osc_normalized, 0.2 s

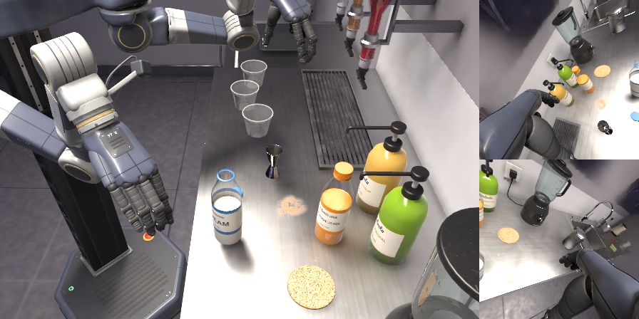R 548 -65 279, 0 0 -100, 100 0 0, 96, tips 15 -12 123, 21 106 124, 4 106 125, -13 107 122, -28 104 102. L 443 393 345, 0 0 -100, -100 0 0, 96, tips 15 12 123, 23 -106 124, 6 -106 125, -10 -40 66, -22 -39 60. Camera 962 -244 749, -54 51 -67, 69 72 0

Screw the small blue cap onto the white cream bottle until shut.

[0.001, 0.017, -0.027, 0.046, 0.003, -0.001, -1.00, 0.000, 0.031, 0.006, 0.000, -0.016, 0.003, 0.000, -0.009, 0.000, 0.000, -0.019, 0.000, 0.000, -0.012, 0.006, 0.004, -0.032, -0.038, 0.000, 0.000, 0.000, -0.83, 0.000, -0.054, 0.006, 0.004, 0.079, 0.006, 0.003, 0.060, 0.000, 0.000, 0.000, 0.000, 0.000, 0.000, 0.000]
